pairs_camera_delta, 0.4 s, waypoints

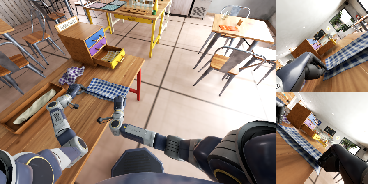R -133 60 738, -2 -6 100, -2 -100 -6, 0, tips 15 46 124, 21 54 127, 4 50 125, -12 45 120, -27 50 109. L -412 -21 793, 16 -5 99, -20 98 8, 0, tips 17 -50 122, 25 -54 127, 4 -42 123, -13 -47 122, -28 -49 109. Base. Head -6 54. Camera 662, 0 -58 -81

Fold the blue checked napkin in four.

R: position x=+0 y=+1 z=+0 rotation rx=-0.7 ry=+0.2 rz=+0.0 grip=+10 thumb thumb_x=+0 thumb_y=-13 thumb_z=+1 index index_x=+0 index_y=+6 index_z=-2 middle middle_x=+0 middle_y=+9 middle_z=+0 ring ring_x=-1 ring_y=+13 ring_z=+2 little little_x=-1 little_y=+11 little_z=+0 | L: position x=+0 y=+0 z=+0 rotation rx=-0.7 ry=-0.1 rz=+0.0 grip=+12 thumb thumb_x=-2 thumb_y=+19 thumb_z=+3 index index_x=-4 index_y=-7 index_z=-2 middle middle_x=+0 middle_y=-20 middle_z=+2 ring ring_x=+0 ring_y=-10 ring_z=+0 little little_x=+0 little_y=-11 little_z=+0 | base forward=+0 left=+0 turn_left=+0.0
